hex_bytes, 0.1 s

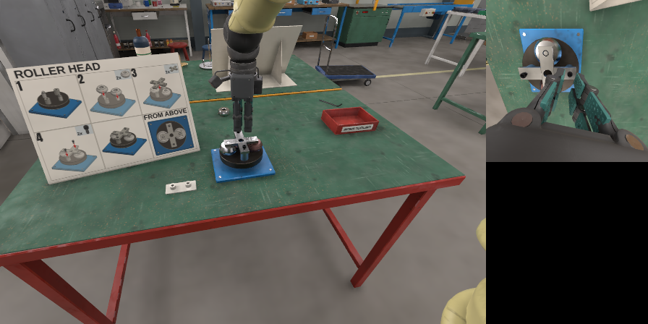R 1 328 572, 0 100 0, 9 0 100, 19. Camera 1264, 0 64 77, 100 0 0

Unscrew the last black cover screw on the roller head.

8017ED8208038028E2D42
